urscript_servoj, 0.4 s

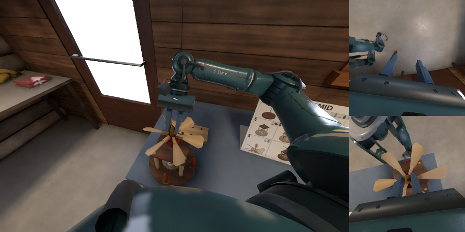R joints 82 44 -74 109 -63 94 -75, 351 -110 243, -39 31 -87, 60 80 1, 21. L joints 103 93 -83 110 97 -109 -45, 326 469 285, 0 -1 -100, 89 45 0, 51. Torso joints 397. Base. Head -20 43. Camera 106 -28 550, 68 -25 -69, -34 -94 0
servoj([1.4320, 0.7616, -1.2983, 1.8948, -1.0992, 1.6421, -1.3116]) # right
rq_move(207) # right
servoj([1.7943, 1.6282, -1.4530, 1.9278, 1.6880, -1.8951, -0.7824]) # left
rq_move(138) # left
set_torso([0.397])
set_base([0.000, 0.000, 0.0000])
set_head([-0.3501, 0.7581])

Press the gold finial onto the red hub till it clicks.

servoj([1.4336, 0.7611, -1.2967, 1.8923, -1.0984, 1.6448, -1.3123]) # right
rq_move(172) # right
set_base([0.000, 0.000, -0.0005])
set_head([-0.3530, 0.7581])
